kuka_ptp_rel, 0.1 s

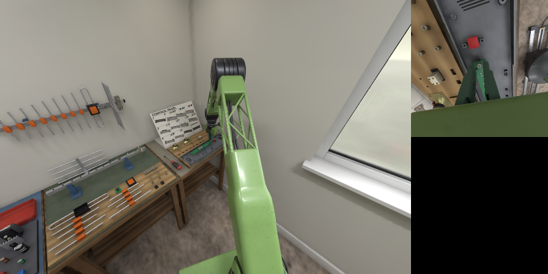R joints 9 45 94 -1 40 52, 904 -135 33, 0 -1 -100, -87 -49 1, 16. Torso joints 555. Base. Camera 25 170 701, 79 -23 -56, -28 -96 0

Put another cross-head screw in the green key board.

PTP_REL {A1 -0.04, A2 1.22, A3 -2.97, A4 0.76, A5 1.75, A6 -1.04}
